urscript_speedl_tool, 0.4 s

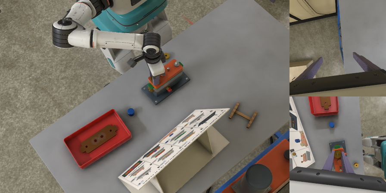R -47 1518 814, 0 100 0, -34 0 94, 27. L 511 1503 1215, 0 100 0, -76 0 -65, 128. Base. Camera 2562, -5 90 43, 100 6 0

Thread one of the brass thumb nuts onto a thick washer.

speedl(in_tool([0.000, 0.000, 0.000, 0.00, -0.01, 0.02]), a=5) # right
rq_move(172) # right
speedl(in_tool([0.000, 0.000, 0.000, 0.00, 0.00, 0.00]), a=5) # left
rq_move(0) # left
set_base([0.000, 0.000, 0.000])
